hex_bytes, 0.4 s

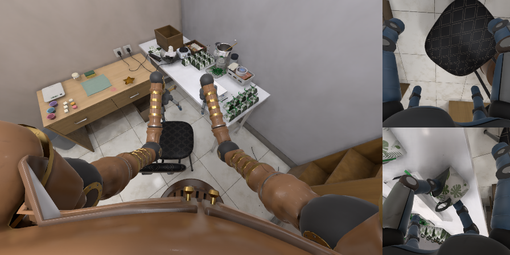R 143 759 699, 19 93 33, -86 0 50, 41, tips 0 -29 179, 116 0 177, -1 31 179, -115 0 177. L -192 770 629, 2 100 5, 100 -1 -8, 195, tips 0 110 179, 110 0 179, 0 -110 179, -110 0 179. Camera 1522, 0 86 51, 100 0 0

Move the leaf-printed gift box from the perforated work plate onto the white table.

7FA80580F800800800C4B80076383A8008008007F28DF8518008008008007FF800800800800000800800800800800800800800800800800800
